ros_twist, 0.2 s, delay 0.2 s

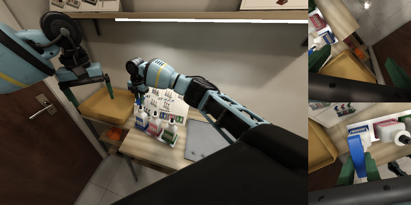R 590 -131 248, 0 0 -100, -79 -62 0, 21. L 467 61 405, 0 0 -100, 0 100 0, 110. Base. Camera 109 -32 639, 71 -28 -65, -37 -93 0

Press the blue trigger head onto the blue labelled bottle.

right_twist: {linear: {x: -0.001, y: 0.000, z: -0.022}, angular: {x: 0.00, y: 0.00, z: 0.00}}
right_gripper: {position: 0.000}
left_twist: {linear: {x: 0.000, y: 0.000, z: 0.000}, angular: {x: 0.00, y: 0.00, z: 0.00}}
left_gripper: {position: 0.110}
cmd_vel: {linear: {x: 0.000, y: 0.000}, angular: {z: 0.00}}
